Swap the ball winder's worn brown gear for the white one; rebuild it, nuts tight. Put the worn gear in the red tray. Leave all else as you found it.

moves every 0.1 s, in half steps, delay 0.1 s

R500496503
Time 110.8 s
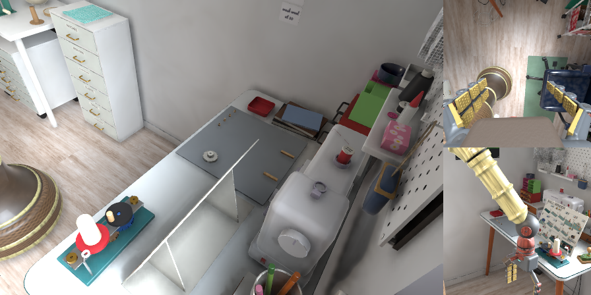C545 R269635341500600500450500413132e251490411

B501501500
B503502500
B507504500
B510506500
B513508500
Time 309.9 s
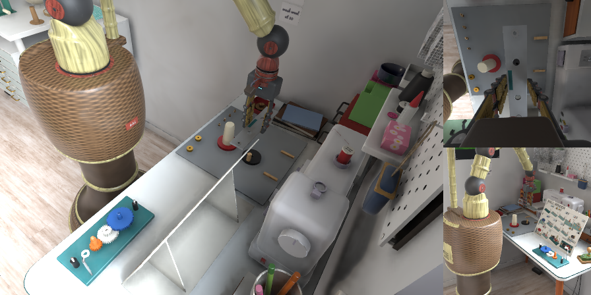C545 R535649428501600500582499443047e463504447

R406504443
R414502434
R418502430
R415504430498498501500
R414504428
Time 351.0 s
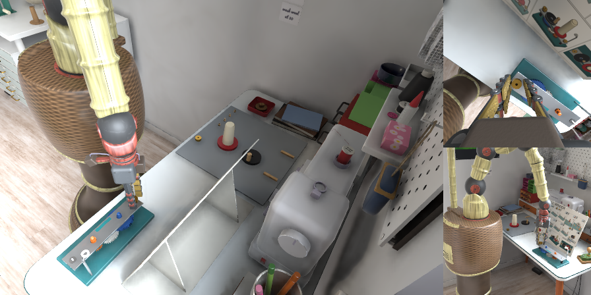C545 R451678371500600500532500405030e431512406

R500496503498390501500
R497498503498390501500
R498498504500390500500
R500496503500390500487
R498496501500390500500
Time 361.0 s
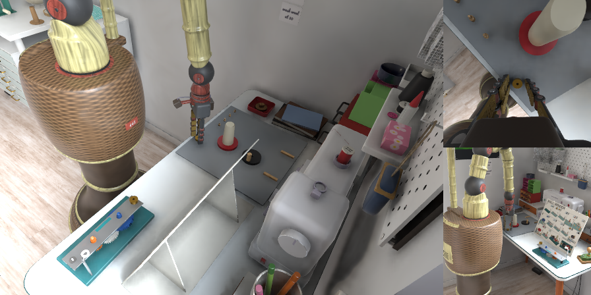C545 R494689453499600500534501406038e469518456

hold
R497496500500500500479
hold
hold
hold
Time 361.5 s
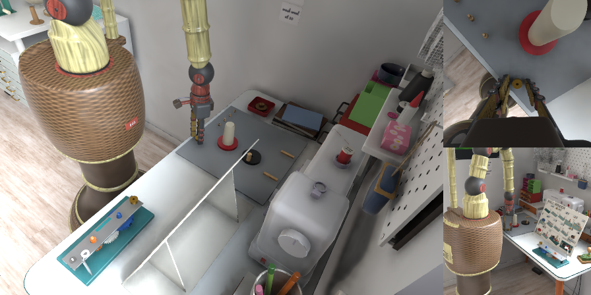C545 R494689453499600500534501406034e469518456

hold
hold
hold
hold
hold
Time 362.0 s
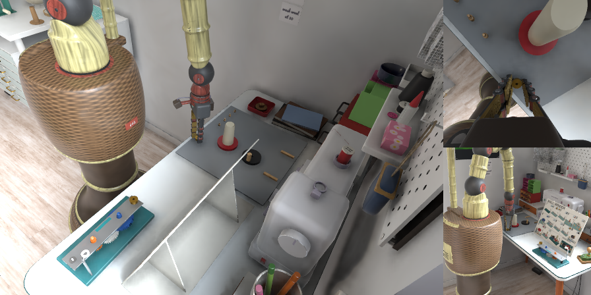C545 R494689453499600500534501406022e469519456

hold
R496480498
R495462494500498500500
R484446474499492498500
R470442452500488500500
R457456427500482500500
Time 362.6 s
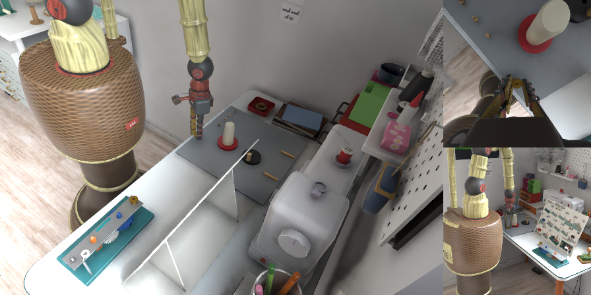C545 R491681449500600500538500407022e461510454

R449474407500476500500
R444486401498474501500
R444486401498474501500
R442486402497474503500
R442486402496474501500
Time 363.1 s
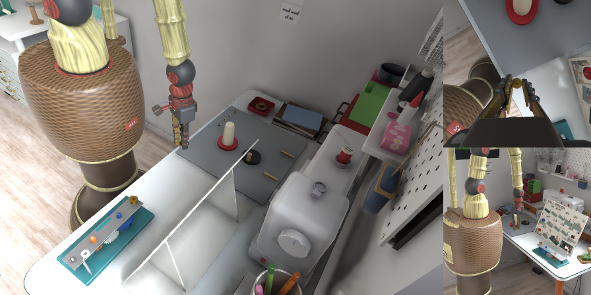C545 R478675425500600502557501418022e450505437

R442486402497474500500
R444486401498474501500
R442486400497474503500
R442486400497474503500
R444486401498474501500
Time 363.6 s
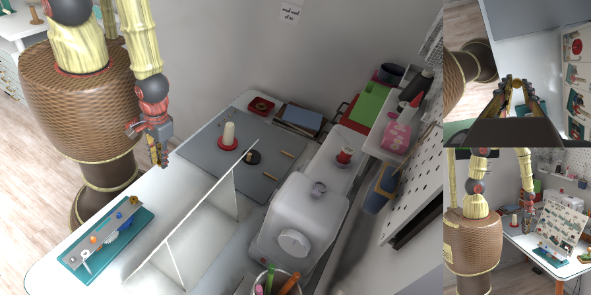C545 R463672399500600501576500435022e437504422

R444486401498474501500
R442486402496474501500
R443486404497474503500
R445486403498474501500
R443486404498474501500
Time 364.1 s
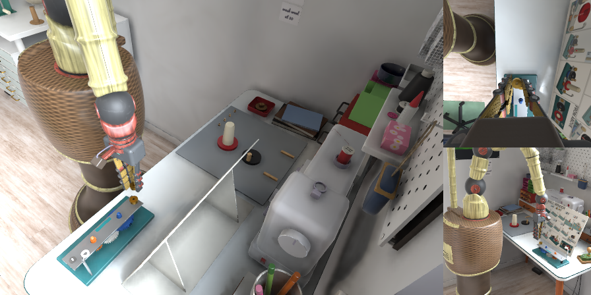C545 R448668373500600501589500455022e425505410

R445484403498474501500
R443486404498474501500
R443486404497474503500
R443486404497474503500
R446488404498474501500
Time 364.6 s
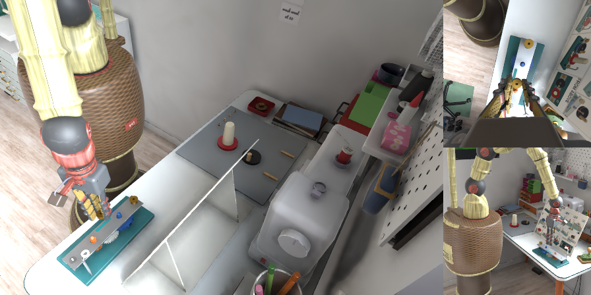C545 R433665346500600501598500478022e415508399

R447496409498476501500
R458520428497480500500
R472544453497486500500
R486546477
R495534494
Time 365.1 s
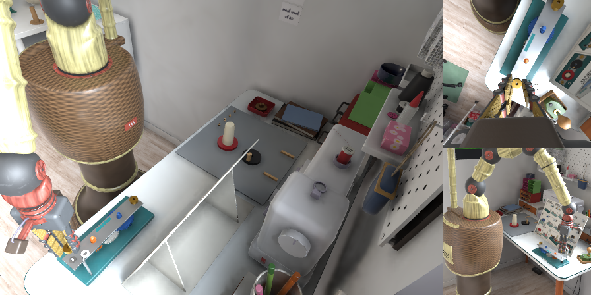C545 R422671327501600501600499496022e410518387

R500516503
hold
hold
hold
hold
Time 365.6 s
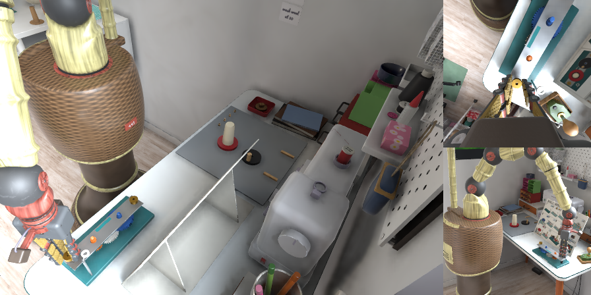C545 R422674327501600500600499495022e411520386

hold
R501496504
hold
hold
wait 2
R498500504
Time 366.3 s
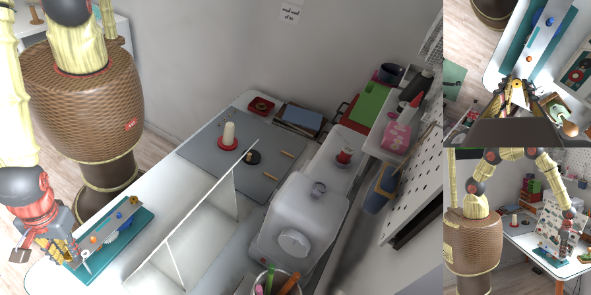C545 R422674327501600500600499495022e411520387

R499502506500498500500
R500506503
R500506503
R500504503
R500502503
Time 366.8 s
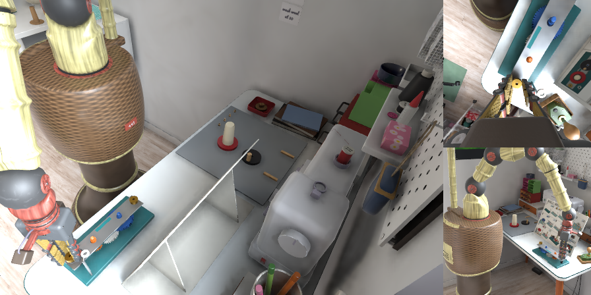C545 R422677327500600500600500496022e411521386

hold
hold
hold
R498498501500546500500
R498498501500592500500
R500498503500608500500
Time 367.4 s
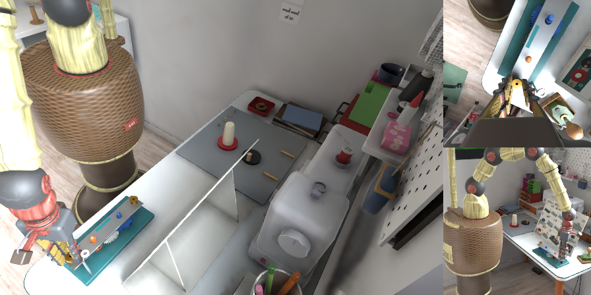C545 R422677327500600500596500474022e411521385

R500498503500608500500
R500498503500608500500
R500498503500610500500
R500498503500610500500
R500498503500608497500
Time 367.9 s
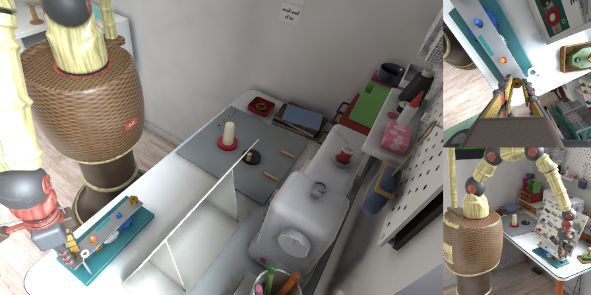C545 R422677327500600500528500404022e411521386

R500498503500608497500
R501498504500608500500
R501498504500608500500
R501498504502602499515
R501498502502564499508
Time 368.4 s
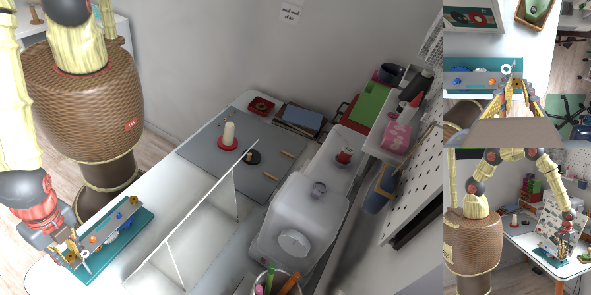C545 R422677327500600500433500425022e411521386

R501496502500514500500
R501496502499456498500
R501496502499414498500
R500496503500394500500
R500496503500390500500
